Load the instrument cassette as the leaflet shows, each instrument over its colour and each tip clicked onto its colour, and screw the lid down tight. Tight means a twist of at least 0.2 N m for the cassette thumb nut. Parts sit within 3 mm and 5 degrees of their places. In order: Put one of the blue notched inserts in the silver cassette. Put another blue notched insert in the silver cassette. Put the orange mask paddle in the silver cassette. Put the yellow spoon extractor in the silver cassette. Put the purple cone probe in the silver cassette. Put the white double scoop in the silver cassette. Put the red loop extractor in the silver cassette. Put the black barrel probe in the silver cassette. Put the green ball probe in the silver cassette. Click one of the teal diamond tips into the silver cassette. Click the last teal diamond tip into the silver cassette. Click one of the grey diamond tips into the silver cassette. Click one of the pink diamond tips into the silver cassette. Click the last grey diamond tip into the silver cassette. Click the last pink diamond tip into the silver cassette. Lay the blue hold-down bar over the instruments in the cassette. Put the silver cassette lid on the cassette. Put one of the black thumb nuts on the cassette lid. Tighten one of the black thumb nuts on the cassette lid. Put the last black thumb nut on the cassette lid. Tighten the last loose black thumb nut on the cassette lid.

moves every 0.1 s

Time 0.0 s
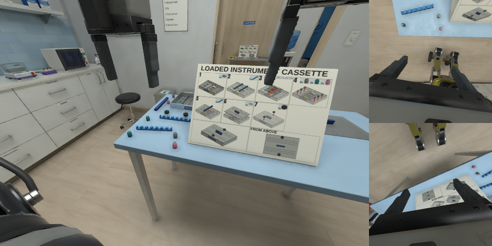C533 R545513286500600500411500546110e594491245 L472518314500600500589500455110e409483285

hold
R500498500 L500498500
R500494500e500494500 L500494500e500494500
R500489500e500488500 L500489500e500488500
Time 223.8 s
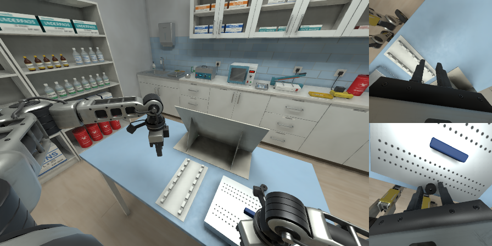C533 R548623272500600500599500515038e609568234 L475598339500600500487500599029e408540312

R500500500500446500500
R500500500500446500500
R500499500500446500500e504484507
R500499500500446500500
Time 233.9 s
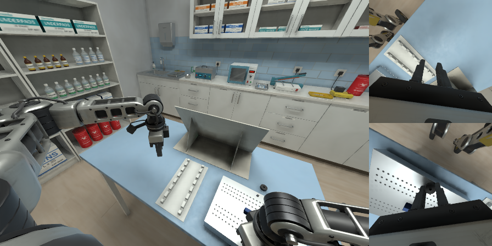C533 R548623272500600500400500491024e611547244 L475598339500600500487500599029e408540312

R500500500500552500500
R499500500500552500500
R499500500500553500500
R499500500500553500500
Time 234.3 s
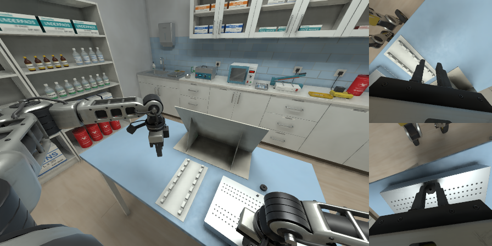C533 R548624272500600500424500565024e611552242 L475598339500600500487500599029e408540312

R499500500500552500500
R499500500500552500500
R499500500500552500500
R499500500500552500500e500510495
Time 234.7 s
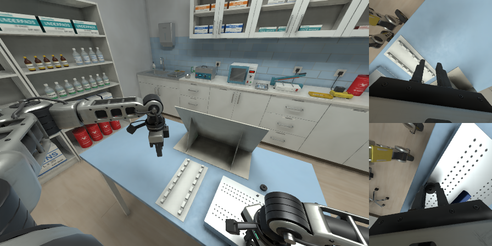C533 R549624272500600499491501600024e611557239 L475598339500600500487500599029e408540312

R499500500501552500500
R499500501501553500500
R499500501501553500500
R499500501501552500500
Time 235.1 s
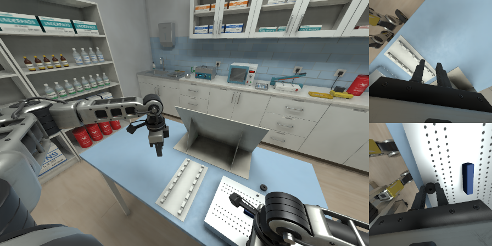C533 R549624272500600499565500576024e611562237 L475598339500600500487500599029e408540312

R499500501500548500500
R499499501500531500500
hold
R499499501501502500500
